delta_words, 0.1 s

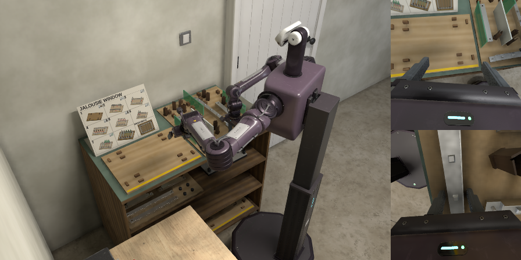R 200 1398 1689, 0 100 0, -62 0 79, 44. L -96 1160 1403, -25 77 59, 92 0 40, 110. Base. Camera 1425, -1 63 78, 100 2 0

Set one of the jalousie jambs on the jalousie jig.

R right 0 close 40 L right 0
